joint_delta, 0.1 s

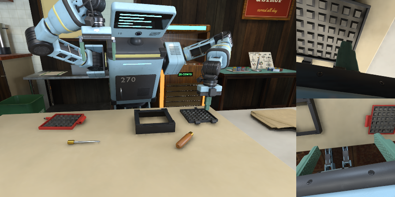R joints 143 42 -73 105 117 -115 72, 422 -204 311, 0 0 -100, 0 -100 0, 110. L joints -18 125 35 119 -77 65 -137, 444 321 50, 0 0 -100, 10 99 0, 0. Torso joints 371. Base. Camera 1167 -167 373, -92 22 -32, 23 97 0

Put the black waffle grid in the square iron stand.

R499502500501500500499500 L497509504503502496510500 B500506501
